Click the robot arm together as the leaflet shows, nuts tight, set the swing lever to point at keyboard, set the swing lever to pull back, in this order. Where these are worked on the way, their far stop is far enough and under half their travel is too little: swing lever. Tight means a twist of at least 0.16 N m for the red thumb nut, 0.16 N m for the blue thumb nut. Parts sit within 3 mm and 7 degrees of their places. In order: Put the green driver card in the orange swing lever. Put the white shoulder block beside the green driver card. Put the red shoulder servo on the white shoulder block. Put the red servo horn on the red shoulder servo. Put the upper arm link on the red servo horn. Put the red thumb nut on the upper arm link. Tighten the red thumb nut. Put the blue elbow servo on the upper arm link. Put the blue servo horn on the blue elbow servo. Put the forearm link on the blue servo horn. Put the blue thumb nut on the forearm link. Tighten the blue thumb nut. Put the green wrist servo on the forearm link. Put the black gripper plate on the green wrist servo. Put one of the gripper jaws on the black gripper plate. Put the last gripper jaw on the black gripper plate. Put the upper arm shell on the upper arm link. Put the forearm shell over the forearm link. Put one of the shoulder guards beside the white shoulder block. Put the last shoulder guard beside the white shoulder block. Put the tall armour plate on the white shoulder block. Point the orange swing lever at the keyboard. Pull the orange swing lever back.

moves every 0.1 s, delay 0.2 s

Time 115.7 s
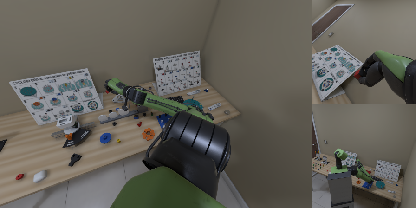C550 R435605366437565544440424526016t515532624i523562626m507562626r490542556e551606326 E442550

R518510517508485491500
R519508514507484491500
R514505509504488493500
hold
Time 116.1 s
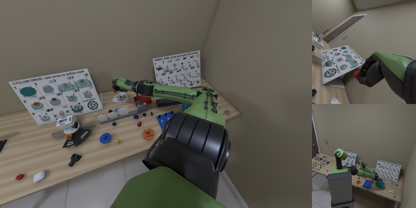C550 R443609374437567538428431503016t515532624i523562626m507562626r490542556e560585335 E442550

hold
hold
R500500500
R501500501501500499500
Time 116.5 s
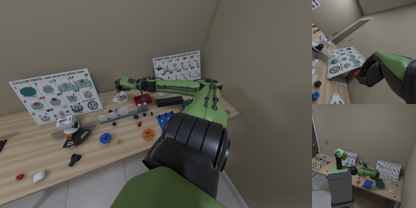C550 R444610374437569536426433499016t515532624i523562626m507562626r490542556e561581337 E442550

R503501502501497498500
R506501502502494496500
R508502504502493495500
R508502504502493495500
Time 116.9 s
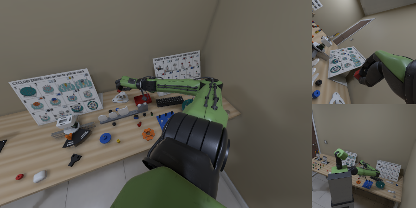C550 R446610375437570534424435495016t515532624i523562626m507562626r490542556e561577338 E442550

R508502503502493495500
R509501503501492495500
R511500503501490493500
R514498503501487490500
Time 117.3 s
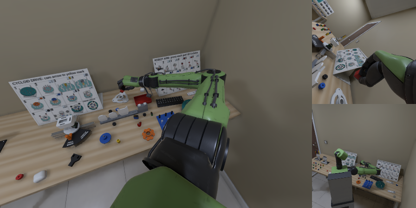C550 R449611376439573530421440485016t515532624i523562626m507562626r490542556e561569341 E442550

R515496502500485488500
R515495501499484487500
R513493500499485487500t500511497i500494498m499493497r500501500
R511492499498486488500
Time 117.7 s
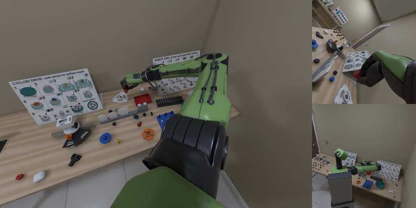C550 R455610377446582518418453468016t516532624i523562626m507562626r490542556e557552345 E442550

R507494498498491492500
hold
hold
hold
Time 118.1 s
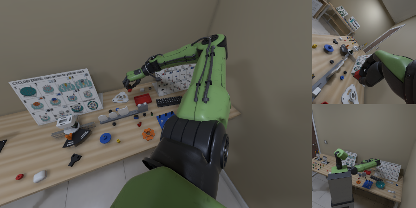C550 R459609376454588510418462458016t515531624i524562625m506562625r490543556e551542347 E442550

R500498500
R499491500e500491500
R499482500e500483500
R500476499e500478500
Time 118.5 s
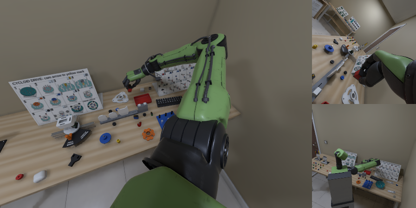C550 R459608376454588510418462458016t515531624i524562625m506562625r490543556e551541347 E442550

R501477499e501478500
R501482499e501482500
hold
hold
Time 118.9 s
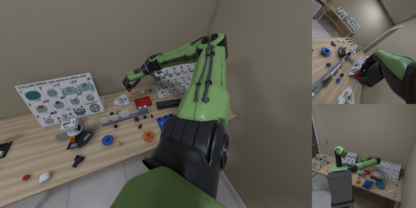C550 R459608376454588510418462458016t515531624i524562625m506562625r490543556e551542347 E442550

R499500500
hold
hold
R500499500
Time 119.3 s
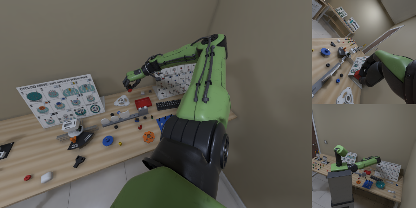C550 R459609376454588510418462458016t515531624i524562625m506562625r490543556e551542347 E442550

B503500507
B507500520
R498500500 B513500536
B519501550
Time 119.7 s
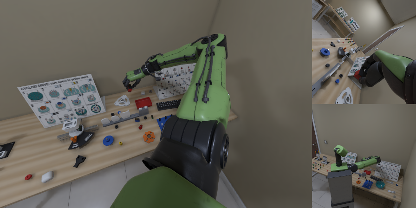C550 R459608377454588510418462458016t515531624i524562625m506562625r490543556e550542347 E442550

R496500499 B524501562
B526502570
R498500499501500500500 B528502575
B528502576
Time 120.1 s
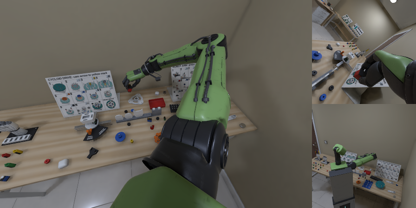C550 R459608376454588510418462458016t515531624i524562625m506562625r490543556e551541347 E442550

B528502572
B526502567
R501499499 B522501558
B517501546
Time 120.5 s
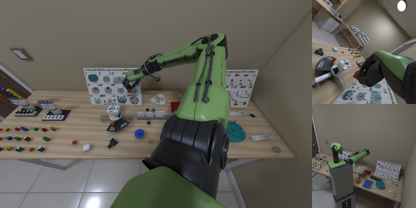C550 R459608376454588510418462458016t515531624i524562625m506562625r490543556e551541347 E442550

B512501532
R503499499 B506501516
R502499501 B502500510
B500500521
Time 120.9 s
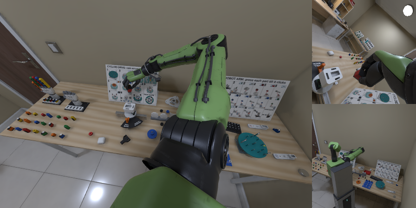C550 R459609376454588511418462458016t515531624i524562625m506562625r490543556e552542347 E442550

B500500540
R497500499 B500500549
B500500545
B500500530
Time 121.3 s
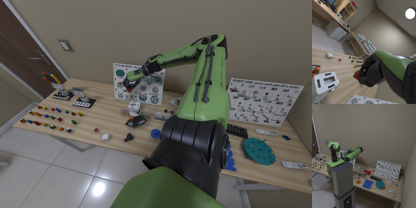C550 R459609376454588511418462458016t515531624i524562625m506562625r490543556e551542347 E442550

hold
R503500500
R502500501
hold
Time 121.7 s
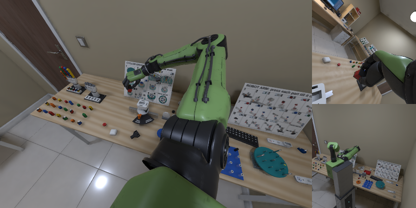C550 R459609376454588511418462458016t515531624i524562625m506562625r490543556e551542347 E442550

hold
hold
hold
hold
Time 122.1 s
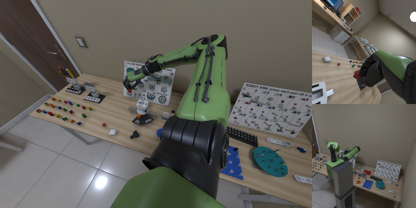C550 R459609376454588511418462458016t515531624i524562625m506562625r490543556e552542347 E442550

R500499500
R500497500
hold
hold
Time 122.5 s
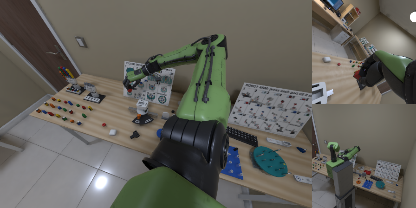C550 R459609376454588511418462458016t515531624i524562625m506562625r490543556e552542347 E442550

Rt502511497m500494497
hold
hold
R505505498503494496500
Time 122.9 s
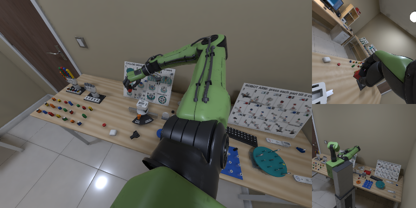C550 R459609376454588511418462458016t516531625i524562625m506561625r490543556e551542347 E442550

R511511497506489493500
R513513497506486491500
R512513497506486491500
R512511496505485492500
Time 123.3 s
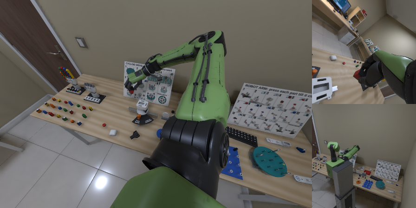C550 R463613376460591511421471445016t516531625i524562625m506561625r490543556e547538348 E442550

R512511496505485492500
R511510496504484492500
R510510495503484492500t500511497
R509509494503484493500
